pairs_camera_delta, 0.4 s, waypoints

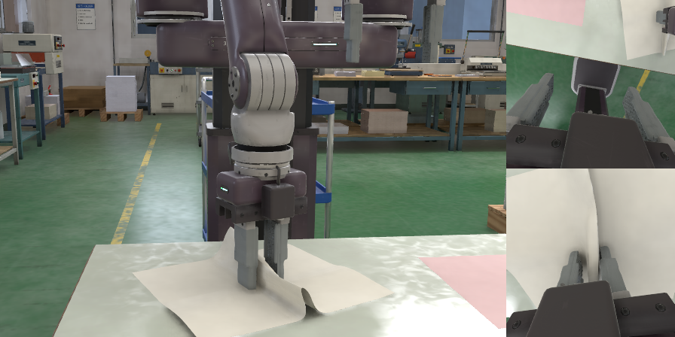R 9 124 707, -1 98 19, -86 9 -49, 27. L 183 -152 792, -1 98 20, -99 1 -11, 94. Camera 1073, 1 -98 -20

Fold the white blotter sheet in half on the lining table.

R: position x=+0 y=-8 z=-2 rotation rx=-0.2 ry=+0.0 rz=+0.0 grip=-12 | L: position x=+0 y=+0 z=+0 rotation rx=-0.1 ry=+0.0 rz=+0.0
